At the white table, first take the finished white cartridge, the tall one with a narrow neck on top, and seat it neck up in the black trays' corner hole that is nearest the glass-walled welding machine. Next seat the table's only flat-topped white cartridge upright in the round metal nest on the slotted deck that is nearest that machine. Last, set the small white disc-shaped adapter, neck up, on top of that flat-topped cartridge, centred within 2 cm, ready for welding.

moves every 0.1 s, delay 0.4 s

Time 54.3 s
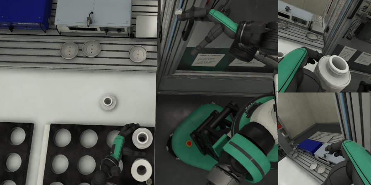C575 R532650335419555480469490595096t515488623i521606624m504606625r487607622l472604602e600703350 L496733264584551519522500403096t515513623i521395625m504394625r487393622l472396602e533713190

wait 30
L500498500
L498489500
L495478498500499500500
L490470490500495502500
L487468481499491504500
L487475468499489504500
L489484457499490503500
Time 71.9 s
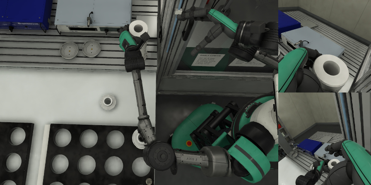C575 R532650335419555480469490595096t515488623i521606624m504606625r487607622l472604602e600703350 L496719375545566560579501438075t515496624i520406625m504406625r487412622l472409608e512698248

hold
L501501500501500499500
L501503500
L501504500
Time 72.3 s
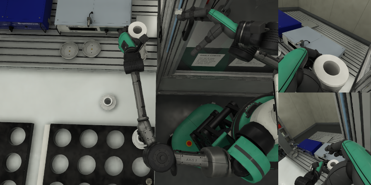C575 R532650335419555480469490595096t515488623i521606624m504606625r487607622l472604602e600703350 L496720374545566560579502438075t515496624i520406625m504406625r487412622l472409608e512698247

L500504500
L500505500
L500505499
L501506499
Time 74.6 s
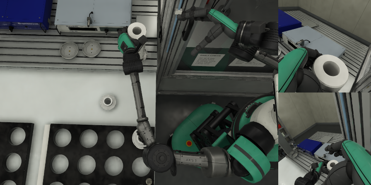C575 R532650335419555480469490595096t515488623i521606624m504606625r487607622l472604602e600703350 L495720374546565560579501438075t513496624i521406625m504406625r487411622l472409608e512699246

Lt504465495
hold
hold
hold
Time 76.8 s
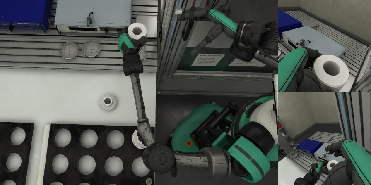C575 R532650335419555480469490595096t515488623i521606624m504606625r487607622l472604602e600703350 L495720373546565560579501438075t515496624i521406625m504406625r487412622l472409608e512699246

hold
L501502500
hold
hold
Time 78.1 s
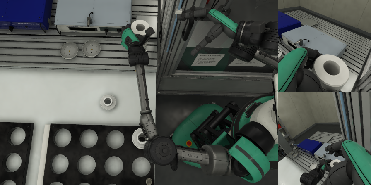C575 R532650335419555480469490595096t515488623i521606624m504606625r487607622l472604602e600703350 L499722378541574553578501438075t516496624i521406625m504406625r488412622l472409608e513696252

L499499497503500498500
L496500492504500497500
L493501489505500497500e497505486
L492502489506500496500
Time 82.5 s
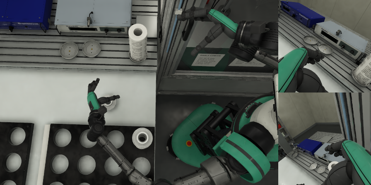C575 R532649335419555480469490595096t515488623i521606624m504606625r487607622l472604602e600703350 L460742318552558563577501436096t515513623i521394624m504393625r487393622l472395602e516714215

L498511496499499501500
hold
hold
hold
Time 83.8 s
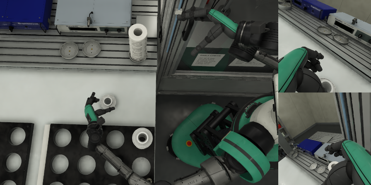C575 R532650335419555480469490595096t515488623i521606624m504606625r487607622l472604602e600703350 L454760310546563562580500440076t515513623i517395624m505448600r488448604l476436607e516718214

L502507502t500494501i499505501l501499497
L504521505t500489502i499511501
L506531508t500488501i500512500r500500499
L506534508t500494500e499515507
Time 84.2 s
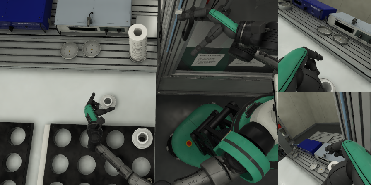C575 R532650335419555480469490595096t515488623i521606624m504606625r487607622l472604602e600703350 L454760310546563562580500440071t515513623i516396624m506456578r490460568l478462563e516718214

L505530507t500496500i500501500e500517506
L504524505i500501500e501515505
L502515503t500495500i500506500m500500499r500500499l500500499e501510503
L501506501t500498500i500501500r500500501l500501500
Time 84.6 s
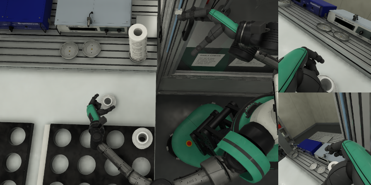C575 R532650335419555480469490595096t515488623i521606624m504606625r487607622l472604602e600703350 L456770312547563562580500440053t515501625i515409626m506456575r490460566l479461560e516722216

L501501500t500495500i500503500r500499500l500501500
Lt499500500i500497500r500500501l500500501
Lm500500501
Lt500496500i500504500
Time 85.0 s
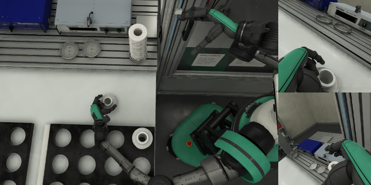C575 R532650335419555480469490595096t515488623i521606624m504606625r487607622l472604602e600703350 L457778314547562563580500440049t515498625i515412625m506456574r490460566l479461559e516726217

Lt500490500i500511500
Lt501489500i500511500l500500499
Lt500490500i500511500
Lt500491500i500512500
Lt500491500i500506500
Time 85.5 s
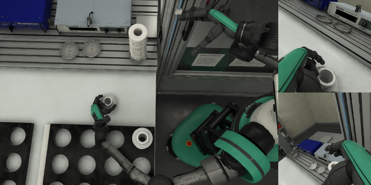C575 R532650335419555480469490595096t515488623i521606624m504606625r487607622l472604602e600703350 L457779314547563563580500440043t515493625i515414626m506456575r490460567l478461560e516726217

Lt500497499i500506499m500500499r500500499
Lt501484496i502518495m500500497r500500497l501499498
Lt502472492i504530490
Lt503467490i505532488m500500497r500500497l501499497
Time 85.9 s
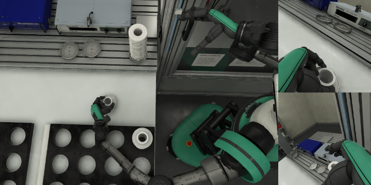C575 R532650335419555480469490595096t515488623i521606624m504606625r487607622l472604602e600703350 L457779314547563563580500440027t515483625i515426626m506456575r490460567l478461559e516726217

L500495500t503466490i505533488m500500497r500500497
L500486500t504467490m500500497r500500497l500500498
L500479500m500500497r500500497l500500498
L501475500t505466489m500500497r500500497l500500498
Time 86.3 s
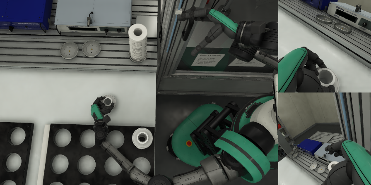C575 R532650335419555480469490595096t515488623i521606624m504606625r487607622l472604602e600703350 L457779314547563563580500440024t515482624i515429625m506456572r490460564l479460558e516726217

L501480500t505467490m500500497l500499498
L500489500t505469491i504530489m500500497r500499497l500499498
hold
Lt503471491i503528490m500499498l500499498
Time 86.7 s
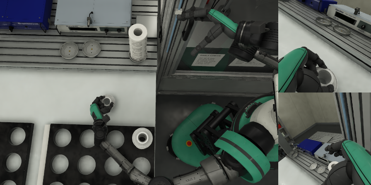C575 R532650335419555480469490595096t515488623i521606624m504606625r487607622l472604602e600703350 L457774314546563563580500440022t514480624i516431625m506456568r490460561l479460555e516725216

L500500500t503472492i504527491m500499498r500499499
Li505526491
Lt502473493i504526492r499499499
Lt502472492r499499499
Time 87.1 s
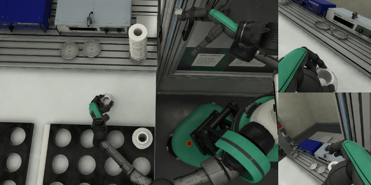C575 R532650335419555480469490595096t515488623i521606624m504606625r487607622l472604602e600703350 L457769314547563562580500440022t516480624i516431625m506456565r490459558l478459552e516723215

L500500500i503527491
Lt502474493i504526491r500499499
Li505525492
Lt501475494i504525492r500499500
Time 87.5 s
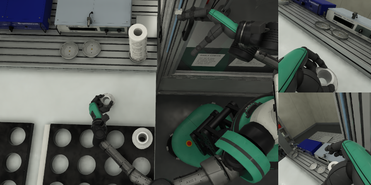C575 R532650335419555480469490595096t515488623i521606624m504606625r487607622l472604602e600703350 L457769314547563563580500440022t516480624i516430625m506455563r490458557l478458551e516723215

L501498500
L500486499500501500500
L499471499500502500500
L499458501500504500500
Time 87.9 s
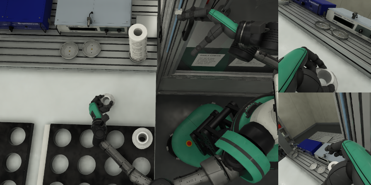C575 R532650335419555480469490595096t515488623i521606624m504606625r487607622l472604602e600703350 L457769314547563563580500440022t516480624i516430625m506455563r490457556l478458551e516723215

L500452504500505500500
L503450509500505500500
L505450513500505500500
L508452517500505500500
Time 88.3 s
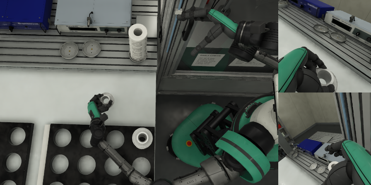C575 R532650335419555480469490595096t515488623i521606624m504606625r487607622l472604602e600703350 L457761314548563562579500438023t515480624i514430625m506455563r490457556l478458551e516721215

L511454520500504499500
L515457525
L517460528500501500500
L520463530
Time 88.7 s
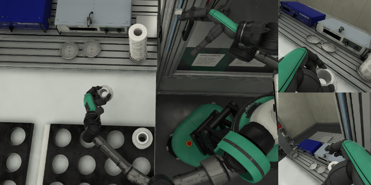C575 R532650335419555480469490595096t515488623i521606624m504606625r487607622l472604602e600703350 L458740318552563558574501433023t515480624i514430625m506455563r490457556l478458551e515718218

L521465532500499500500
L523468535500497500500e497487515
L524472536500496500500e497486516
L526475537501496500500e498488516
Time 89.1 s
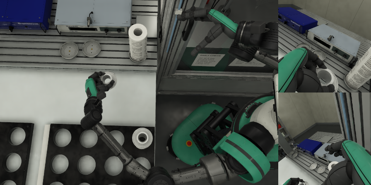C575 R532650335419555480469490595096t515488623i521606624m504606625r487607622l472604602e600703350 L466720331554563556572500431023t515480624i514430625m506455563r490457556l478458551e512713226

L527478538501495500500
L527481540500494500500
L528485540500493500500
L529488540500493500500
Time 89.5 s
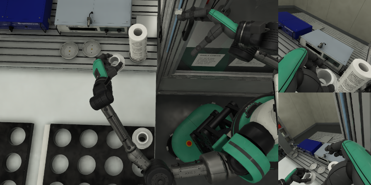C575 R532650335419555480469490595096t515488623i521606624m504606625r487607622l472604602e600703350 L476708346551563559575500434023t515480624i514430625m506455563r490457556l478458551e511708232

L528492539500493500500e502486522
L525497535500493500500
L521503529500493500500
L515510520500494500500
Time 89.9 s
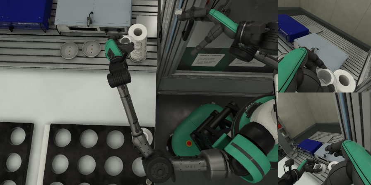C575 R532650335419555480469490595096t515488623i521606624m504606625r487607622l472604602e600703350 L487701363546563563581500441023t515480624i514430625m506455563r490457556l478458551e511703242

L509511512
L504508505501498500500
hold
hold
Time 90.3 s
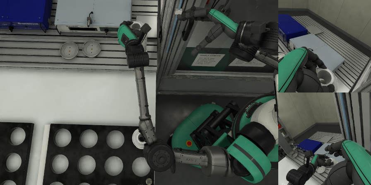C575 R533650335419555480469490595096t515488623i521606624m504606625r487607622l472604602e600703350 L497702376539563567586500449023t515480624i514430625m506455563r490457556l478458551e512699250

hold
L500501500493500504500t500475493
L500504500487500507500
L501506500490500506500
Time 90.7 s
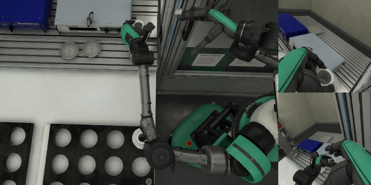C575 R532650335419555480469490595096t515488623i521606624m504606625r487607622l472604602e600703350 L497704377538562568587501451023t515480624i514430625m506455563r490457556l478458551e512700250

L501508501t502474493
L502506502498500501500
L503503504499500500500
L503501505
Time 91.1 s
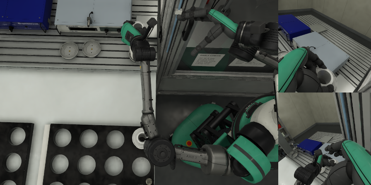C575 R532650335419555480469490595096t515488623i521606624m504606625r487607622l472604602e600703350 L497706377534572560587501451022t513480624i514430625m506455563r490457556l478458551e513697253

L503500504502500499500
L501501500505500497500
L498502496508500495500e496505487
L497502494509500495500e497507485
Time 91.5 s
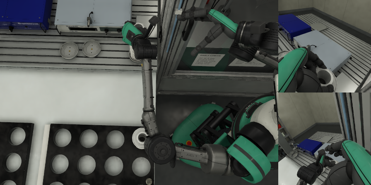C575 R532650335419555480469490595096t515488623i521606624m504606625r487607622l472604602e600703350 L498708378533573559587501451022t513480624i514430625m506455563r490457556l478458551e513698254

L497502494507500496500t504474493
L499500497504500498500
L500501499
hold
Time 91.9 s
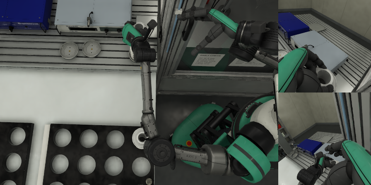C575 R532650335419555480469490595096t515488623i521606624m504606625r487607622l472604602e600703350 L498709378537567565587500451022t513480624i514430625m506455563r490457556l478458551e512699252

hold
Lt502480496i503520495
Lt501493499i501507499
Lt500501500i500499500
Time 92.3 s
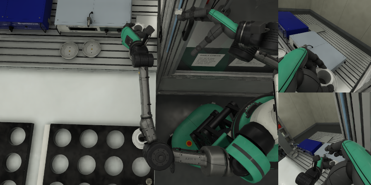C575 R532650335419555480469490595096t515488623i521606624m504606625r487607622l472604602e600703350 L497709377538562568587500451022t514480624i514430625m506455563r490457556l478458551e511701249

Lt500501500i500499500
Lt500502500i500499500
Lt500502500i500499500
Lt500505500i500494500m500500502r500501501l500501501
Lt501509500i501488500m500501506r500500503l500500503
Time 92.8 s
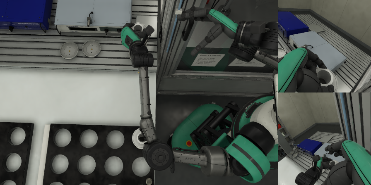C575 R532650335419555480469490595096t515488623i521606624m504606625r487607622l472604602e600703350 L497709377538562568587500451024t514481624i514429626m506455563r490457556l478458551e511701249

Lt501513500i501485500m500502507r500502506l500501504
Lt501512500i500487500m500501507r500501503l501503504
Lt501507500i500492500m500500505r500503504l501502505
Lr500502504
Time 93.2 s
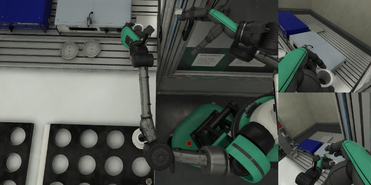C575 R532650335419555480469490595096t515488623i521606624m504606625r487607622l472604602e600703350 L497709377538562568587500451029t514484624i514426626m506455563r490457556l478458551e511701249

L500498498m500500502
L497489493r500500502l500500502
L492476486r500499501
L488465478r500499501
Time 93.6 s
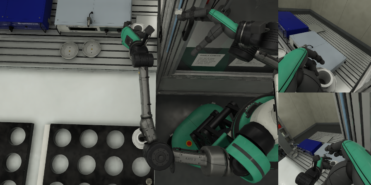C575 R532650335419555480469490595096t515488623i521606624m504606625r487607622l472604602e600703350 L497709377538562568587500451050t515498624i515409626m506457572r490459561l478461556e511701249

L487457473
L486455472
L486457474e503485493
L488464478
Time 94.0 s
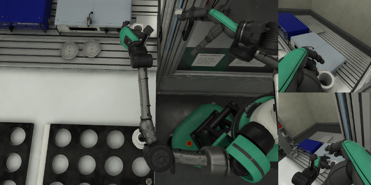C575 R532650335419555480469490595096t515488623i521606624m504606625r487607622l472604602e600703350 L495703373538562568587500451051t515498624i515408626m506457574r490460565l478461560e512699246

L491471483
L495484490
hold
hold
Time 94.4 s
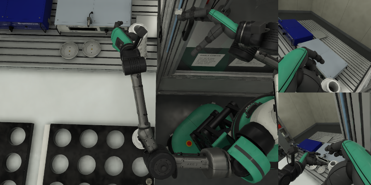C575 R532650335419555480469490595096t515488623i521606624m504606625r487607622l472604602e600703350 L489686363538562568587500451051t515498624i515408626m506457574r490460566l478461560e512696243

hold
hold
hold
hold
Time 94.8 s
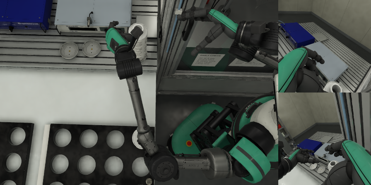C575 R532650335419555480469490595096t515488623i521606624m504606625r487607622l472604602e600703350 L487679358538563568587500451051t515498624i515408626m506457574r490460566l478461560e513693242

L500499500
hold
hold
hold
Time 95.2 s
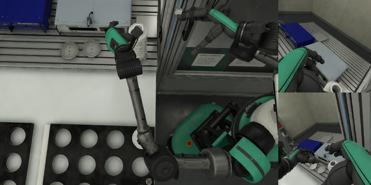C575 R532650335419555480469490595096t515488623i521606624m504606625r487607622l472604602e600703350 L487679358538563568587500451051t515498624i515408626m506457574r490460566l478461560e513693242

hold
hold
hold
hold
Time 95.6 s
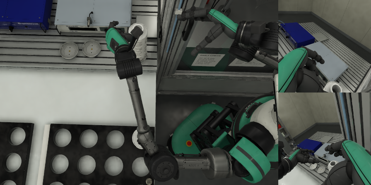C575 R532650335419555480469490595096t515488623i521606624m504606625r487607622l472604602e600703350 L487679358538563568587500451051t515498624i515408626m506457574r490460566l478461560e513693242

done
